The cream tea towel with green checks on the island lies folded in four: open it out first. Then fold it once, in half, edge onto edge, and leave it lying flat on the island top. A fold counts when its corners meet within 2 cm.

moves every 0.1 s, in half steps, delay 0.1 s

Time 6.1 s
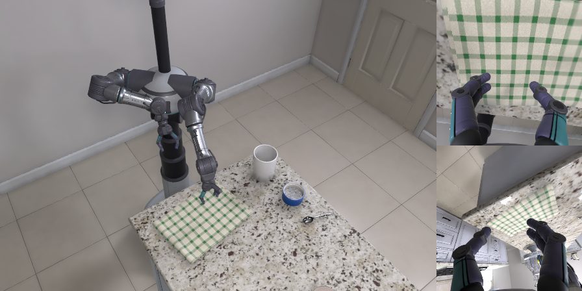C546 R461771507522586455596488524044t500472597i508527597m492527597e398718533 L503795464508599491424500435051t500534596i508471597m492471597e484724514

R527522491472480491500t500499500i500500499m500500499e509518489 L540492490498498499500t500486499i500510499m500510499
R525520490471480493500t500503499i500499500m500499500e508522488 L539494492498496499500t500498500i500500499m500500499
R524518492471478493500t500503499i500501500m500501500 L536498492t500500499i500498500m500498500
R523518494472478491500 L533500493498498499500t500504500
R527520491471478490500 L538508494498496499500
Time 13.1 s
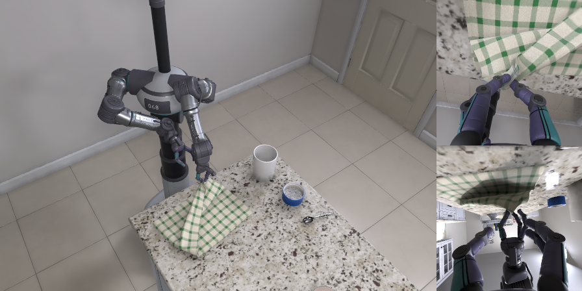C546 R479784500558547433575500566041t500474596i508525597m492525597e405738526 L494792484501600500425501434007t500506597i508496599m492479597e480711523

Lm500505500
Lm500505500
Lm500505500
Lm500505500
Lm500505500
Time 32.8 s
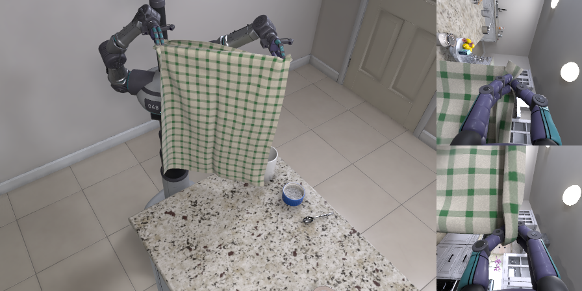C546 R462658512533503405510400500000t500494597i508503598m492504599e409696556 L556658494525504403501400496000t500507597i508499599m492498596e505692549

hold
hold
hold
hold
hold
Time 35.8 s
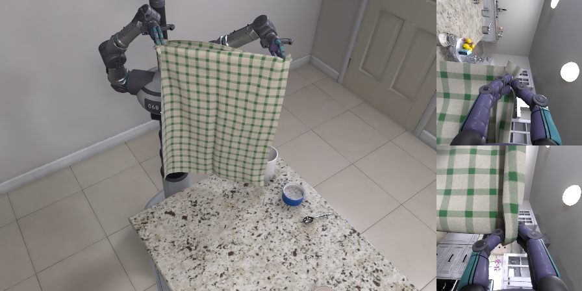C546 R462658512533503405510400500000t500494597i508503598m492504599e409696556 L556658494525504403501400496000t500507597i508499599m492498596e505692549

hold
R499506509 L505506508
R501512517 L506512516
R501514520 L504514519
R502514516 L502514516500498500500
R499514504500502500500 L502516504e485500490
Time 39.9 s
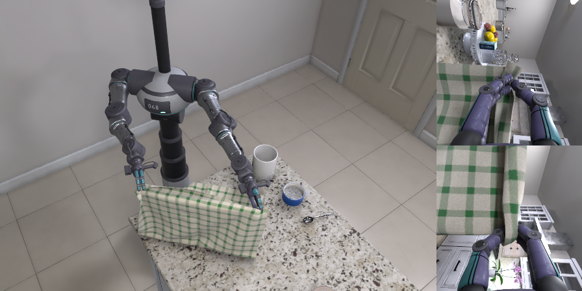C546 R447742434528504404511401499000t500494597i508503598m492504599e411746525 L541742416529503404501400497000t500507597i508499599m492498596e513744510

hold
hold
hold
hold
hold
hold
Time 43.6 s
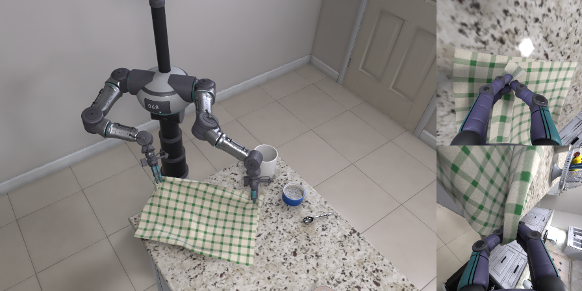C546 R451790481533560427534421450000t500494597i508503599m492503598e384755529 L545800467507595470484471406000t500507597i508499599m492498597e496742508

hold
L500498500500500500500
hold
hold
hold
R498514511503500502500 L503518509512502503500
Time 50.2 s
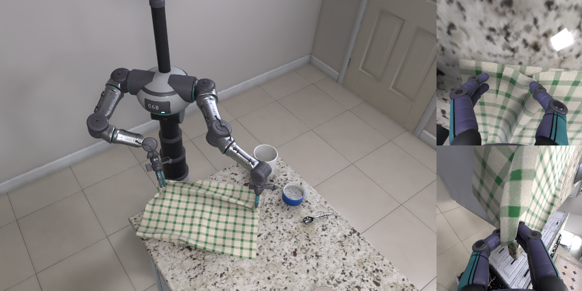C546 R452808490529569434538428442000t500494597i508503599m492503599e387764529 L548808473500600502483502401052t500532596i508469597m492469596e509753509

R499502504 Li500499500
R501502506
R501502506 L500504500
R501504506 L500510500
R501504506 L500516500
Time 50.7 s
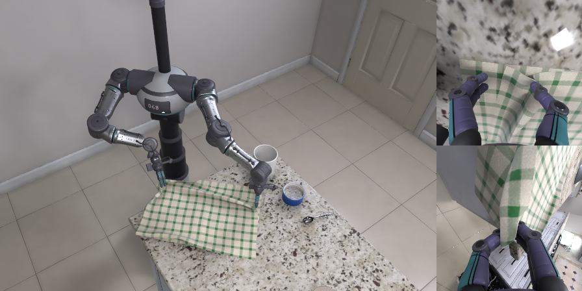C546 R452809491529569434538428442000t500494597i508503599m492503599e387764530 L548809473500600502483502401053t500533596i508468597m492468597e509753509

R501502506 L501520503
R499502504 L499520502
R499502504 L500516500
L500510500
hold
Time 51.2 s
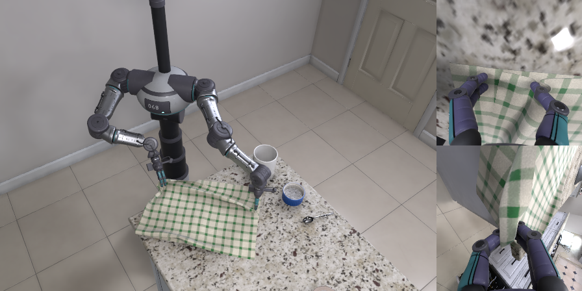C546 R452810492529569434538428442000t500494597i508503598m492503599e387765530 L548813473500600502483502401054t500533596i508468597m492468597e510756510

R501500498502500501500
hold
hold
L500488500t500498500i500502500m500502500
L500474500503500499500t500494500i500506500m500506500
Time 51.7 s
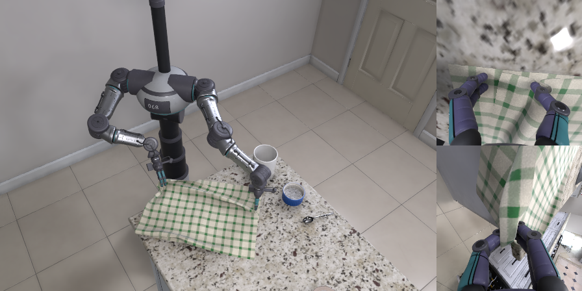C546 R452810492529570434538429441000t500494597i508503598m492503599e387765530 L548814473500600501483501401054t500533596i508468597m492468597e510756510

L494466494503500492500t500491500i500509500m500509500
L485466486502500482500t500490500i500505500m500505500
L476478470501502472500t500498500i500505500m500505500
L472492458502502471500t500497500i500505500m500504500
L477506466500500481500t500493499i500506499m500506499
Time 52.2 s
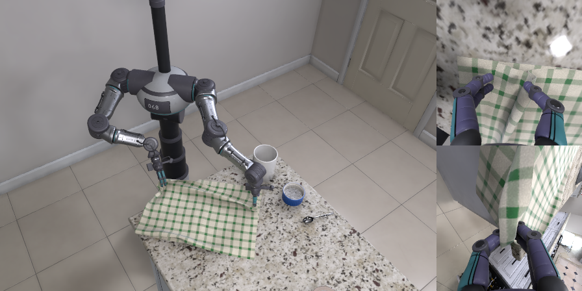C546 R452810492529570434538429441000t500494597i508503598m492503599e387765530 L546807469512599503483505402037t500524596i508475597m492475597e504753508

L484518480t500478493i500516496m500516496
L492526490t500499500i500501500m500501500
L498528496
L500524500
L500516500
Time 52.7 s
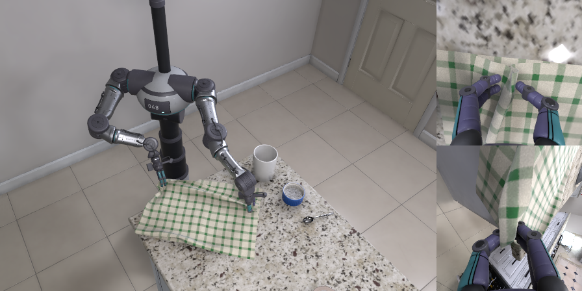C546 R452810492529570434538429441000t500494597i508503598m492503599e387765530 L542811464521598503483506402023t500516595i508483596m492483596e506757509

L500508500
hold
Lt500502501
hold
Lt500503501
Lt500503501
L501504503t500505501i500498500m500498500
L501504506t500510501i500494500m500495500
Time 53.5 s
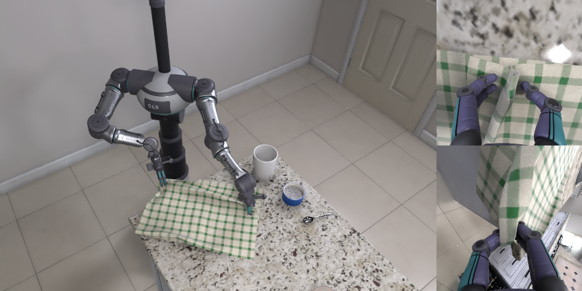C546 R452810492529570434538429441000t500494597i508503598m492503599e387765530 L542813464520598503483506402029t500520595i508480596m492480596e507759510

L501504510t500515500i500491500m500491500
L502504511500500500500t500519500i500489500m500489500
L501504513498500499500t500522498i500488500m500488500
L501504513t500523497i500488500m500488500
L501504513t500522495i500488500m500488500
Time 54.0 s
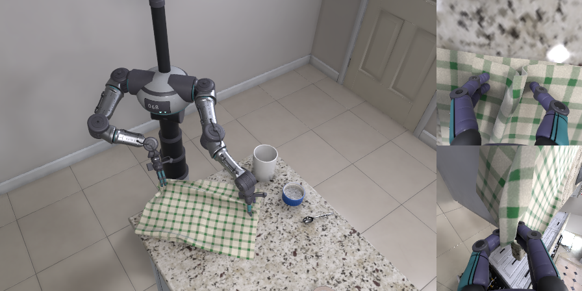C546 R452810492529570434538429441000t500494597i508503598m492503599e387765530 L543813466521598501483505402056t500535596i508469597m492469597e502757509

L502502511500500500500t500517495i500488500m500485499
L503502514t500509497i500489500m500482498e487502498
L503502514497500501500t500499502m500485497e484502499
L501500513t500494505m500490497
L502498511t500493504
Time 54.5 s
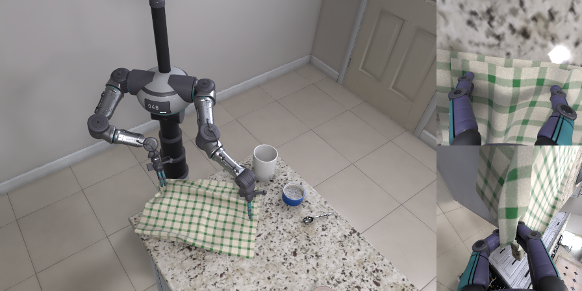C546 R452810492529570434538429441000t500495597i508503598m492503599e387765530 L543814469521598500483504401083t500557591i508451597m492448595e498757508

L502500511t500494504m500503502
L502500508t500494503m500507503
Lt500494503
Lt500493503
Lt500493503
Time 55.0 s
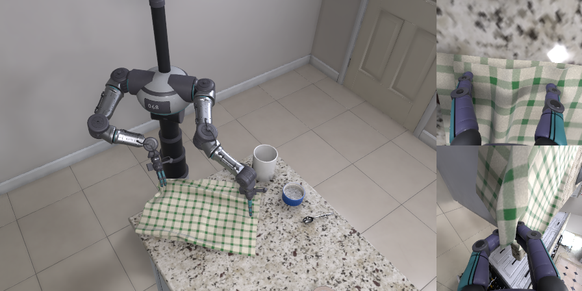C546 R452810492529570434538429441000t500495597i508502598m492503599e387765530 L544814471521598499483503401083t500553595i508450597m492449596e496756508

Lt500493503m500502501
hold
Lt500493502m500501500
Lm500501500
Lt500493502
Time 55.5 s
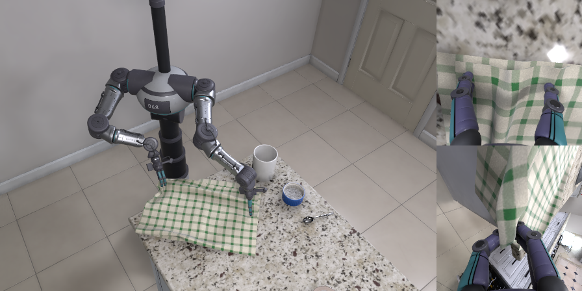C546 R452810492529570434538429441000t500495597i508502598m492503599e387765530 L544813471521598499483503401083t500551596i508450597m492450597e496756508

hold
hold
Lt500495502
hold
R501500503t500514493i500489494m500488494
R499504504t500503497i500499498m500498498
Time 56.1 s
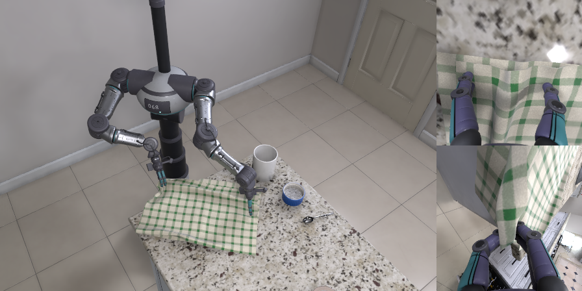C546 R452810492529570434538429441000t500495597i508502598m492503599e387765530 L544813471521598499483503401083t500549596i508450597m492451597e496756508

R499508504t500487499i500516499m500514499 Lt500496502
R498510506506500502500t500478499i500524499m500523498
R496510509511500505500t500477499i500523499m500523498
R496506514513500506500t500486499m500515499
R493498522513500506500
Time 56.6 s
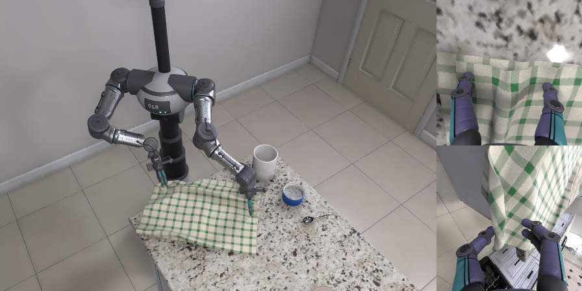C546 R451812494528573438539433438038t500474596i508523597m492523597e387765530 L544813471521598499483503401083t500549596i508450597m492451597e496756508

R489484531511500505500t500499500i500502500m500502500e484490502
R485474538509500504500
R483468537509500504500 Lt500497501
R479462536508500503500
R472450539503500502500
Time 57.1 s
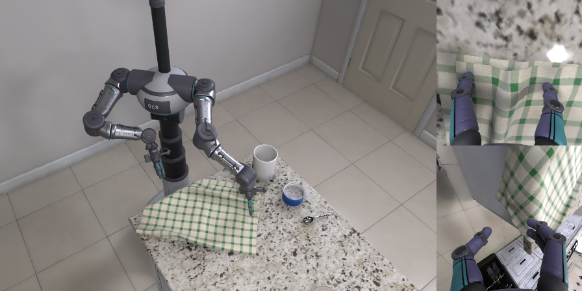C546 R447807503525580446542441431044t500472596i508527597m492527597e383761530 L544813471521598499483503401083t500549596i508450597m492451597e496756508

R466440545
R462434544
R464440536 Lt500497501
R480466520e481482511
R496490507e495502504 Lt500498501
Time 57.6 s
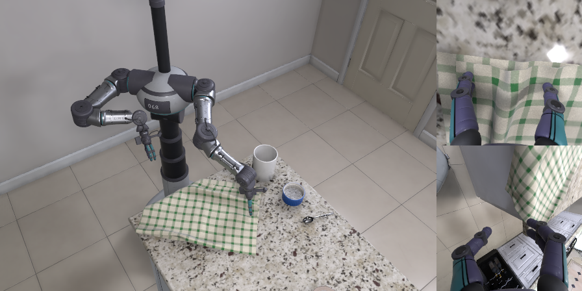C546 R438792513524581446542441431044t500472596i508527597m492527597e374751533 L544813471521598499483503401083t500549596i508450597m492451597e496756508

hold
hold
hold
R500498500
hold
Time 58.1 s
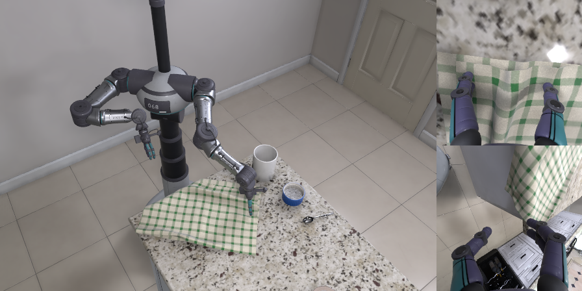C546 R438791514524581446542441431044t500472596i508527597m492527597e373751534 L544813471521598499483503401083t500550596i508450597m492451597e496756508

hold
hold
hold
Lt500498501
hold
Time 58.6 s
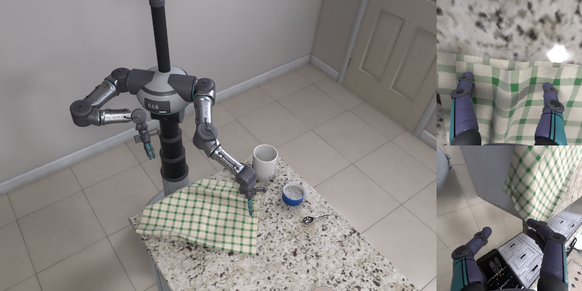C546 R438791514524581446542441431044t500472596i508527597m492527597e373751534 L544813471521598499483503401083t500550596i508450597m492451597e496756508

hold
hold
hold
hold
hold
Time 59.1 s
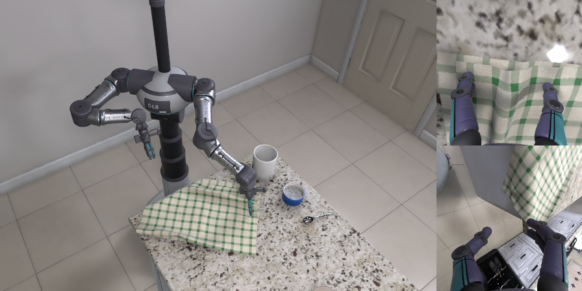C546 R438791514524581446542441431044t500472596i508527597m492527597e373751534 L544813471521598499483503401083t500550596i508450597m492451597e496756508

hold
Lt500499500
hold
hold
L500472500
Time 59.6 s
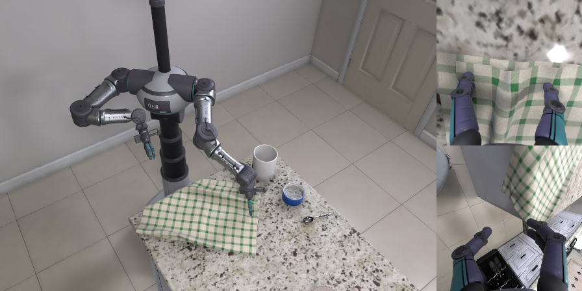C546 R438791514524581446542441431044t500472596i508527597m492527597e373751534 L544813471521598499483503401083t500550596i508450597m492451597e496756508

L499442497500502500500
R500500500 L495436492499508497500
L493444488498514496500t500501500e484474499
L493454486494522494500
L492462483492530490500
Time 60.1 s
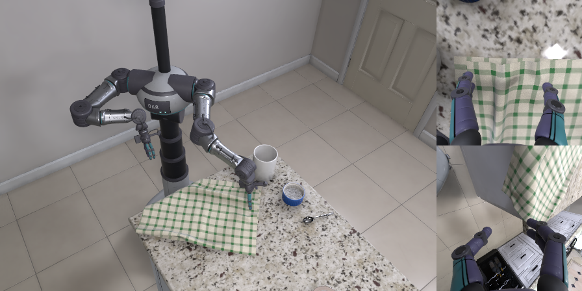C546 R438791514524581446542441431044t500472596i508527597m492527597e373751534 L543800469522597496476502403083t500550596i508450597m492451597e493749508

L490464482490534489500
L489464481490534489500
L488464478489534491500
L488466478491534492500
L488466475492534490500
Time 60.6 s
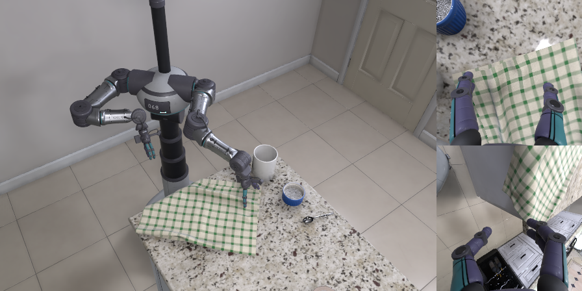C546 R438791514524581446542441431044t500472596i508527597m492527597e373751534 L540791463528594480447497415083t500550596i508450597m492451597e487743508

L487468472490534489500e489488502
L484470470490536489500e489490502
L485472469490536489500e493490503
L482472465489534491500
L480474461489534491500
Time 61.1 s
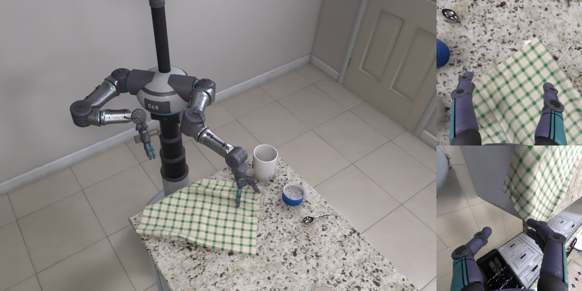C546 R438791514524581446542441431044t500472596i508527597m492527597e373751534 L536783455527589463422498437083t500550596i508450597m492451597e485739509

L480478458491534492500
L480478458492534490500
L481478459490534489500
L481480459489534491500
L481480456489534491500
